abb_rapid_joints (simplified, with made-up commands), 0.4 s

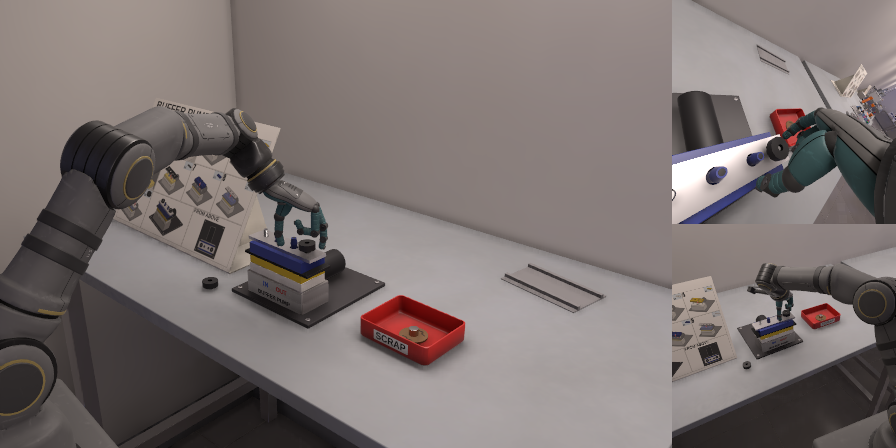R joints -3 34 28 73 -54 75 92, 576 103 981, 0 0 -100, 62 -78 0, 40, tips 13 4 104, 13 76 105, 5 37 62. Torso joints 489. Base. Camera -79 -747 1459, 60 70 -38, 76 -65 0
MoveAbsJ [-3.2,34.3,28.3,72.9,-54.1,74.9,92.4], v10, fine, tool0;
g_MoveTo 39.9;
Set_thumb [12.9,3.7,104.3];
Set_index [13.0,75.7,105.2];
Set_middle [5.3,36.9,62.2];
Set_torso [489.0];
Set_base [0.0,0.0,0.0];

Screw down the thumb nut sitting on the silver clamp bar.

MoveAbsJ [-3.1,29.6,28.9,80.0,-52.8,74.0,95.4], v80, fine, tool0;
g_MoveTo 40.7;
Set_thumb [13.0,3.1,104.2];
Set_index [13.3,75.9,105.1];
Set_middle [5.3,36.9,61.8];
Set_base [0.0,0.1,0.0];
